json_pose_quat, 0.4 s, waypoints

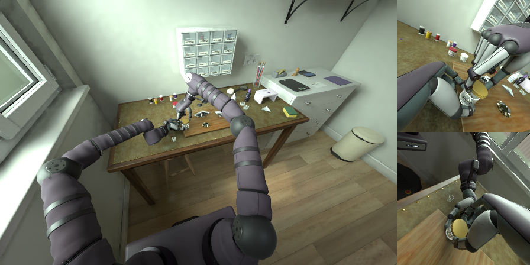R 698 -140 72, 0 0 -100, -20 98 0, 26, tips 15 11 140, 16 66 140, 7 37 66, -9 37 57, -23 36 52. L 706 -135 29, 8 -90 -42, -100 -9 0, 24, tips 14 -10 140, 15 -61 142, 7 -38 65, -10 -37 57, -23 -36 51. Camera 51 -25 627, 67 -22 -71, -31 -95 0
{"right": {"position": [0.698, -0.140, 0.072], "rotation": [0.000, 0.102, -0.995, 0.000], "gripper": 0.026, "thumb": [0.015, 0.011, 0.140], "index": [0.016, 0.066, 0.140], "middle": [0.007, 0.037, 0.066], "ring": [-0.009, 0.037, 0.057], "little": [-0.023, 0.036, 0.052]}, "left": {"position": [0.706, -0.135, 0.029], "rotation": [0.364, 0.622, -0.569, 0.397], "gripper": 0.024, "thumb": [0.014, -0.010, 0.140], "index": [0.015, -0.061, 0.142], "middle": [0.007, -0.038, 0.065], "ring": [-0.010, -0.037, 0.057], "little": [-0.023, -0.036, 0.051]}}

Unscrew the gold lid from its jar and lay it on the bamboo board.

{"right": {"position": [0.684, -0.168, 0.078], "rotation": [0.001, -0.088, -0.996, 0.001], "gripper": 0.011, "thumb": [0.016, 0.024, 0.138], "index": [0.017, 0.053, 0.136], "middle": [0.007, 0.037, 0.067], "little": [-0.023, 0.035, 0.053]}, "left": {"position": [0.706, -0.134, 0.029], "rotation": [0.362, 0.623, -0.567, 0.398], "gripper": 0.037, "thumb": [0.014, -0.001, 0.140], "index": [0.015, -0.075, 0.141], "middle": [0.007, -0.037, 0.069], "ring": [-0.010, -0.035, 0.061], "little": [-0.023, -0.034, 0.054]}}
